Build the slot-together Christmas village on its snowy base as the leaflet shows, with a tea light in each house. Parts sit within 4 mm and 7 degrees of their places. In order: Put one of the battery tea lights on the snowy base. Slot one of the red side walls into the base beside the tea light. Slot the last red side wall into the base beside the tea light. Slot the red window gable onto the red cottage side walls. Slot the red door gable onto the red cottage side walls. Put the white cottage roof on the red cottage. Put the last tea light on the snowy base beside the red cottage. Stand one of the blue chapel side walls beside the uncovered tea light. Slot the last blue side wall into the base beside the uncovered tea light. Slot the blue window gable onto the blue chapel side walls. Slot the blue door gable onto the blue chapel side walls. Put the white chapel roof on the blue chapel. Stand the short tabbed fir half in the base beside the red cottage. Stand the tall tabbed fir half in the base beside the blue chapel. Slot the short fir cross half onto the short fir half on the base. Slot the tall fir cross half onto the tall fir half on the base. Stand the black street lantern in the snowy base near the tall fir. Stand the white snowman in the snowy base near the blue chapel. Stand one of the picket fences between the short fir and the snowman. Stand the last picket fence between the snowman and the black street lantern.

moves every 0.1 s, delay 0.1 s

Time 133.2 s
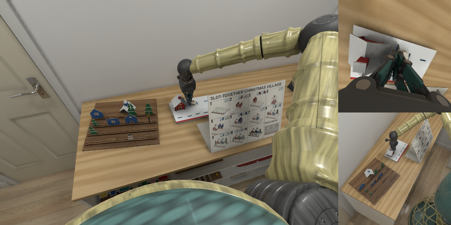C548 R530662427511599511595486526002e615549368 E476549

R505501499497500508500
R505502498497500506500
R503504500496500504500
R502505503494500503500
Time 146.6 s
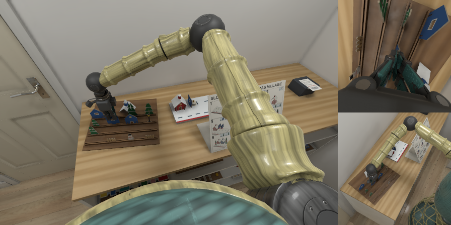C548 R423657389499600500490500600002e532551386 E476549

R499491500
R499498500
hold
hold
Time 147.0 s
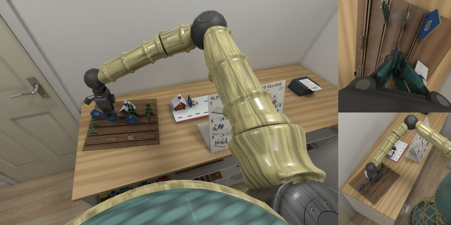C548 R423656389500600500490500600002e532550386 E476549

hold
R501491500500503501500
R503481501500507502500
R511471504499512503500
R520468506499515503500
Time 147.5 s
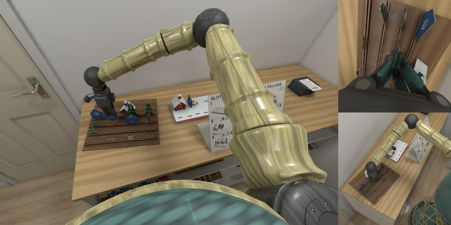C548 R424651389498600500497500600002e537546386 E476549

R531468511499516503500
R540472514498516503500
R545477515498515503500e554493497
R547482516498513502500
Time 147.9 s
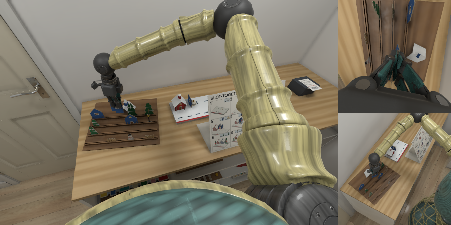C548 R438638394492600500521502598002e558539385 E476549

R548487517498512502500
R549490517499511501500
R549491517499510501500
R550493517499509501500
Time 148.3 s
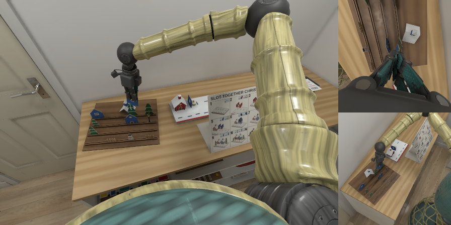C548 R459632401489599499538505592002e580539381 E476549

R550494517499508501500
R550496517498508501500
R549496517498509502500
R549497517498510502500e545511482
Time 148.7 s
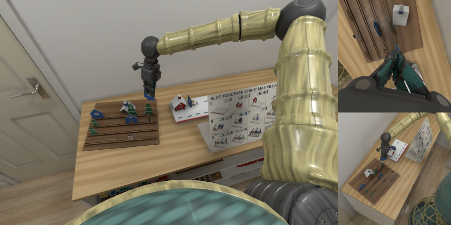C548 R481630409486599499549508587002e601541374 E476549

R549498517499511501500e543512481
R549498517499510501500
R549499517498509501500
R549500517498510502500
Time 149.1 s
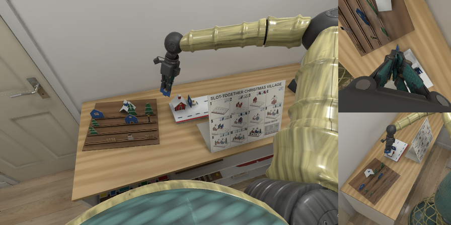C548 R505629417482598499563512577002e619545365 E476549

R550504516498511502500
R550507516498511502500
R548510517497512502500
R547513516497513502500
